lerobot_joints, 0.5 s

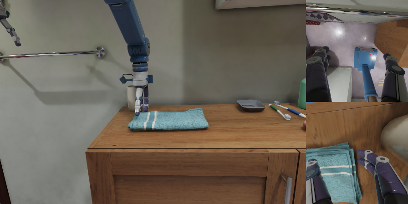R joints 96 10 47 -2 -50 -7, 653 -320 31, -5 0 -100, 100 -3 -5, 90, tips 0 -99 131, 12 8 147, -12 8 147. L joints 132 0 66 0 -65 90, 659 225 307, 0 0 -100, 0 -100 0, 126, tips 0 75 145, 12 -74 147, -12 -74 147. Torso joints 822. Camera -153 -452 267, 96 11 -25, 10 -99 -5
{"right_j1.pos": 95.8, "right_j2.pos": 9.8, "right_j3.pos": 47.2, "right_j4.pos": -1.6, "right_j5.pos": -50.3, "right_j6.pos": -6.7, "right_grip.pos": 72, "right_thumb_x.pos": 0.0, "right_thumb_y.pos": -99.4, "right_thumb_z.pos": 130.6, "right_index_x.pos": 11.5, "right_index_y.pos": 7.9, "right_index_z.pos": 146.5, "right_middle_x.pos": -11.5, "right_middle_y.pos": 8.3, "right_middle_z.pos": 146.9, "left_j1.pos": 131.7, "left_j2.pos": 0.1, "left_j3.pos": 65.8, "left_j4.pos": 0.0, "left_j5.pos": -64.8, "left_j6.pos": 89.8, "left_grip.pos": 100, "left_thumb_x.pos": 0.0, "left_thumb_y.pos": 75.1, "left_thumb_z.pos": 145.4, "left_index_x.pos": 11.5, "left_index_y.pos": -74.1, "left_index_z.pos": 146.5, "left_middle_x.pos": -11.5, "left_middle_y.pos": -74.1, "left_middle_z.pos": 146.5, "t1.pos": 821.6}

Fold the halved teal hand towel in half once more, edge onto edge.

{"right_j1.pos": 94.1, "right_j2.pos": 9.7, "right_j3.pos": 46.3, "right_j4.pos": -1.4, "right_j5.pos": -49.9, "right_j6.pos": -10.4, "right_grip.pos": 72, "right_thumb_x.pos": 0.0, "right_thumb_y.pos": -99.1, "right_thumb_z.pos": 130.5, "right_index_x.pos": 11.5, "right_index_y.pos": 8.1, "right_index_z.pos": 146.6, "right_middle_x.pos": -11.5, "right_middle_y.pos": 8.9, "right_middle_z.pos": 147.1, "left_j1.pos": 131.7, "left_j2.pos": 0.1, "left_j3.pos": 65.9, "left_j4.pos": 0.0, "left_j5.pos": -64.8, "left_j6.pos": 89.8, "left_grip.pos": 100, "left_thumb_x.pos": 0.0, "left_thumb_y.pos": 75.2, "left_thumb_z.pos": 145.4, "left_index_x.pos": 11.5, "left_index_y.pos": -74.1, "left_index_z.pos": 146.5, "left_middle_x.pos": -11.5, "left_middle_y.pos": -74.1, "left_middle_z.pos": 146.5, "t1.pos": 821.7}
